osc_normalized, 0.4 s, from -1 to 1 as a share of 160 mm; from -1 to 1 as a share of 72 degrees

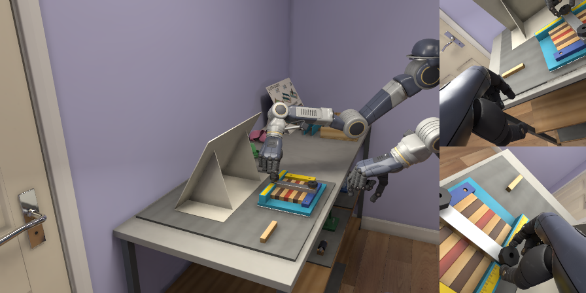R 613 -5 81, 0 0 -100, 21 98 0, 17, tips 15 25 125, 15 70 126, 6 44 74, -10 41 66, -21 39 59. L 374 258 146, 17 -2 -99, -98 14 -17, 26, tips 15 -19 124, 15 -75 125, 7 -44 74, -10 -40 66, -22 -39 59. Base. Camera 617 1178 596, 15 -94 -32, -99 -15 -4

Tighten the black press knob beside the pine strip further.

[0.003, 0.003, -0.004, -0.001, 0.002, -0.445, 1.00, 0.014, 0.126, -0.049, 0.016, -0.128, -0.048, 0.000, -0.001, -0.017, 0.000, 0.000, -0.016, 0.004, 0.000, -0.018, 0.000, 0.000, 0.000, 0.000, 0.000, 0.000, 0.46, 0.000, 0.000, 0.000, 0.000, 0.000, 0.000, 0.000, 0.000, 0.000, 0.000, 0.000, 0.000, 0.000, 0.000, 0.000, 0.000, 0.000, 0.000]
